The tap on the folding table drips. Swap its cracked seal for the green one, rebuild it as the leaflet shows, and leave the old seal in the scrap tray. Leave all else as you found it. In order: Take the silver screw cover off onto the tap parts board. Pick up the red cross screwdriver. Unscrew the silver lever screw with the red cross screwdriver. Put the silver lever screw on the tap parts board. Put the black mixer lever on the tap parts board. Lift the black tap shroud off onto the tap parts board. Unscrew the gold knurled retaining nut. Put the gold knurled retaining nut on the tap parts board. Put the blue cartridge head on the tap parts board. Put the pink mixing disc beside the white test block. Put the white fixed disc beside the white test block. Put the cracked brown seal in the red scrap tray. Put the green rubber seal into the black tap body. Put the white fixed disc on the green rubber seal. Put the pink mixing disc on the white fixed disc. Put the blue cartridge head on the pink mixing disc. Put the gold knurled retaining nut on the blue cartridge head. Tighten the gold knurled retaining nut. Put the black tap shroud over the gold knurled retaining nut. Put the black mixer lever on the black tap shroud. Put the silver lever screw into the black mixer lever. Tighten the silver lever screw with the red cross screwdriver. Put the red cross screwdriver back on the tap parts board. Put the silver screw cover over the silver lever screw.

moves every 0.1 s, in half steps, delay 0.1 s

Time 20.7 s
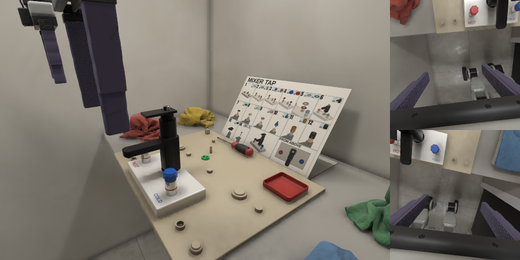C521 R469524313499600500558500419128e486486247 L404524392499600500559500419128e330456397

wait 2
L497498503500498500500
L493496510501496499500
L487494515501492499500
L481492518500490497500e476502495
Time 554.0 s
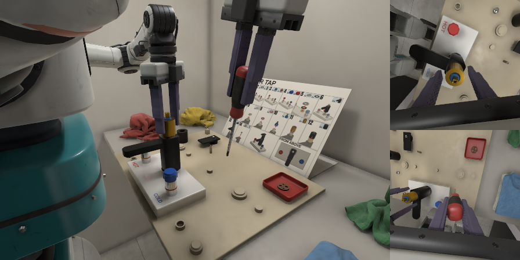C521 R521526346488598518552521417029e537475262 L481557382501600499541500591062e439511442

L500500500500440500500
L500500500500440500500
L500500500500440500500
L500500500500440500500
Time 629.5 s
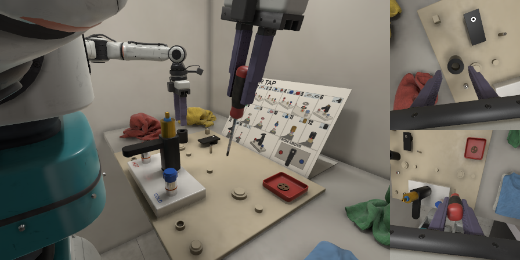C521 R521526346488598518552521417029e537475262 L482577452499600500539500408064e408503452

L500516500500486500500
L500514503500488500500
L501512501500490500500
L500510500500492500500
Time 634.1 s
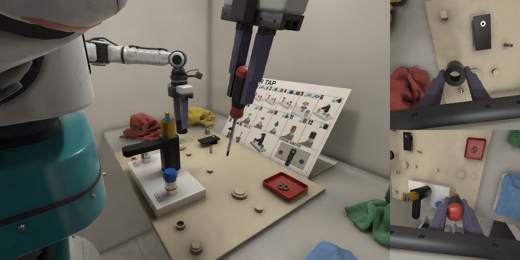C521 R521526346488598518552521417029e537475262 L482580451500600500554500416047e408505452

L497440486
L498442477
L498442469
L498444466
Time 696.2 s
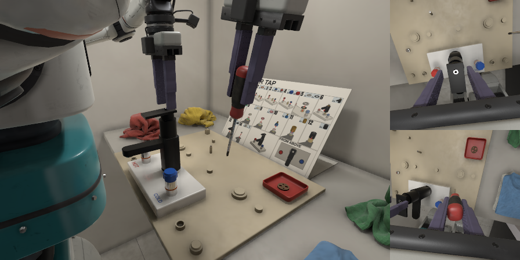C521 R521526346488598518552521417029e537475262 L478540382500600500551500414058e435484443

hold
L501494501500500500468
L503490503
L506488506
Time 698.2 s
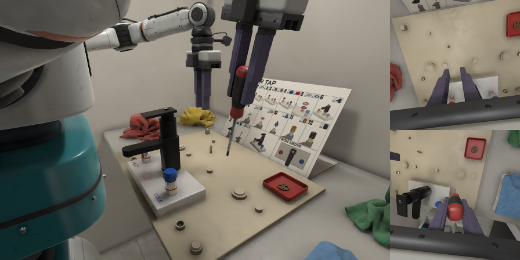C521 R521526346488598518552521417029e537475262 L504552414499600499553500415026e437493444

L522550526
L522550526
L521550525
L519552520e507518496
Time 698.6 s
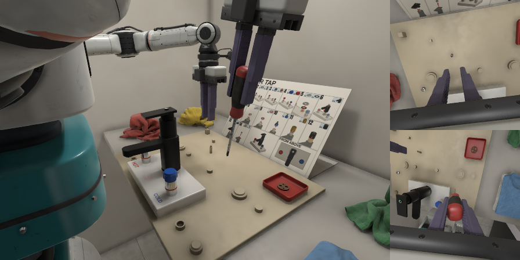C521 R521526346488598518552521417029e537475262 L509564420499600499553500415026e438498443

L517556517e507518496
L511558512
L507556507
L504550504
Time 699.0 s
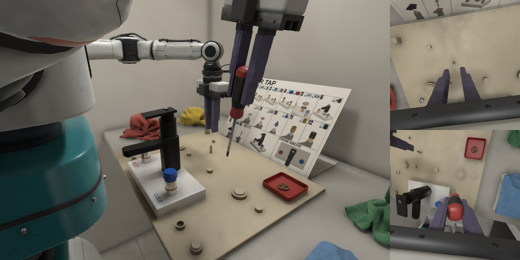C521 R521526346488598518552521417029e537475262 L512576423499600499553500415026e440503442

L501542501
L499534499
L497528500
L497520500
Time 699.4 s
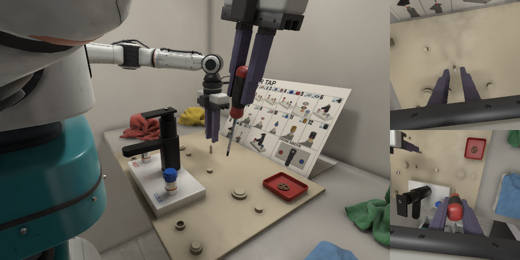C521 R521526346488598518552521417029e537475262 L512585423499600499553500415026e441508441

L500514500
hold
hold
hold
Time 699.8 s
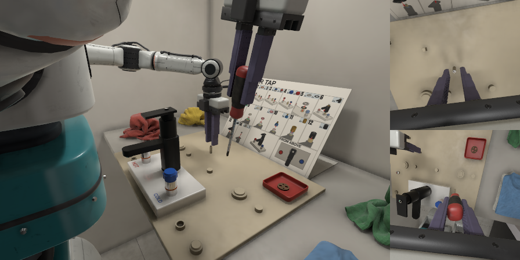C521 R521526346488598518552521417029e537475262 L512588423499600499553500415026e441510441

L500502500500500500492
L499506501
L499510501
L499510501
L500510500
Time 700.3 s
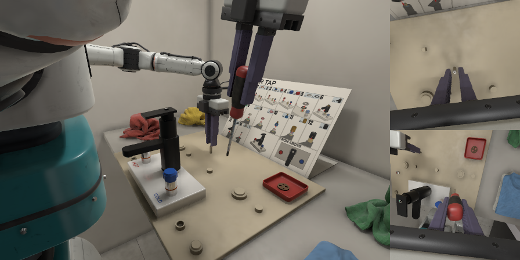C521 R521526346488598518552521417029e537475262 L512589423499600499553500416018e440510441

L500510500
L497508500
L497506500
L499504501
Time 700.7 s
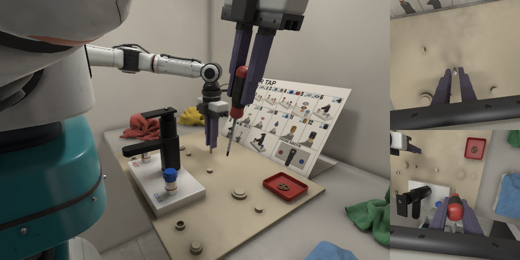C521 R521526346488598518552521417029e537475262 L512591423499600499553500415018e440511441

hold
hold
L500500500500500500496
hold
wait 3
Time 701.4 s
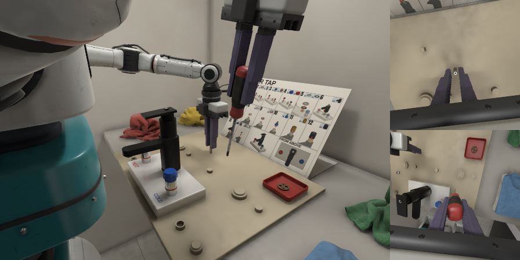C521 R521526346488598518552521417029e537475262 L512592424499600499553500415014e440511441

L500500500500500500496
hold
L500500500500500500497
hold
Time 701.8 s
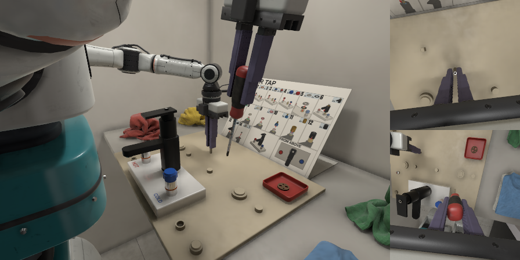C521 R521526346488598518552521417029e537475262 L512591424499600499553500415009e440511441

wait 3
L500498500
L500494500
L500492500
L497490500
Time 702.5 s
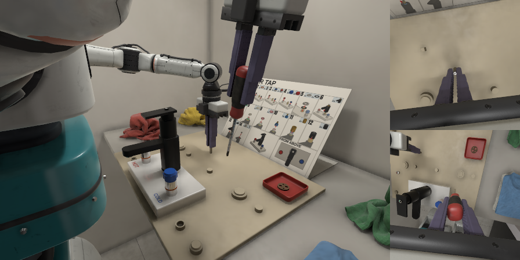C521 R521526346488598518552521417029e537475262 L512591424499600499553500416008e440511441

L499488499
L500488500
L501488501
L500486500
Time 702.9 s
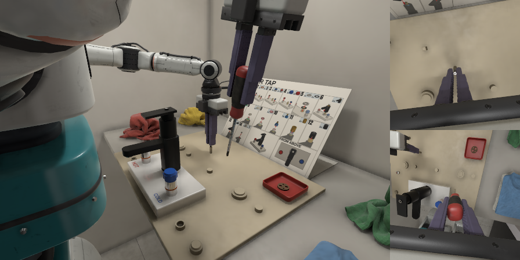C521 R521526346488598518552521417029e537475262 L511588424499600499553500415008e440510442

L500486500e503486500
L500490500
L500492500
L500494500
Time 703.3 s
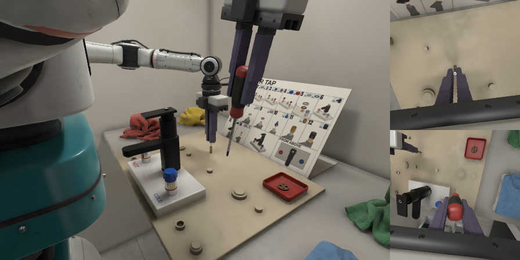C521 R521526346488598518552521417029e537475262 L511586424499600499553500415008e440508442

hold
L499498501
hold
L500500500
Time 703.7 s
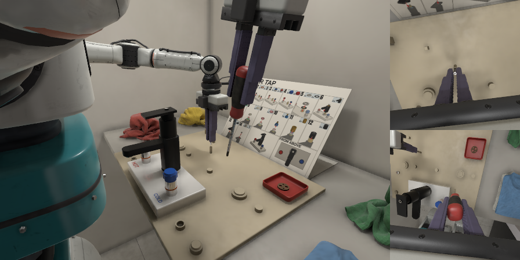C521 R521526346488598518552521417029e537475262 L511585424499600499553500415008e440508442

hold
L500496500
L499490499
L499482499
L500474500
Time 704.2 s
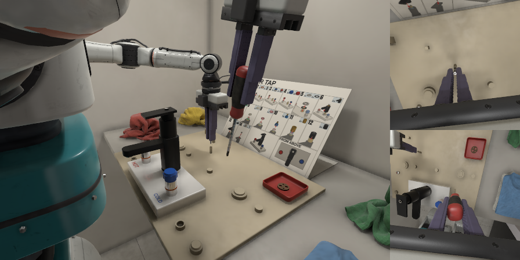C521 R521526346488598518552521417029e537475262 L511583423499600499553500415008e440507442

L500466497
L499458493
L493448487
L486444483
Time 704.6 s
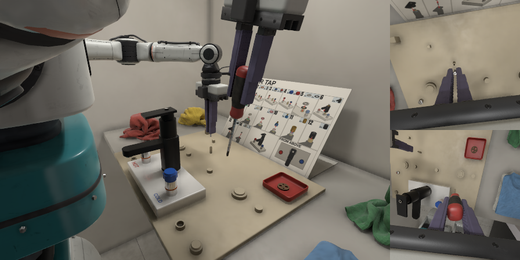C521 R521526346488598518552521417029e537475262 L511575422500600499553500415008e439504442

L485444478
L484446477
L484446477e496468501
L484444477
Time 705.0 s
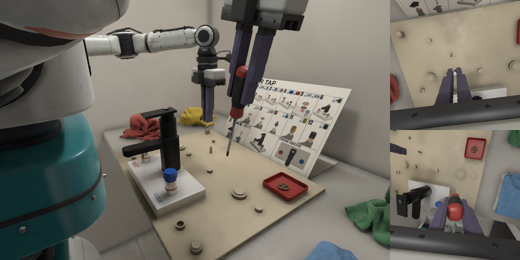C521 R521526346488598518552521417029e537475262 L508563418500600499553500415008e438499443

L484442477
L481442477
L479444478
L476444478
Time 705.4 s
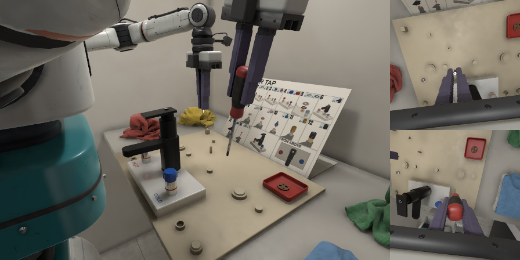C521 R521526346488598518552521417029e537475262 L504550413500600500553500416008e437493444

L474446475
L472450471
L470458465
L470464460e493464496
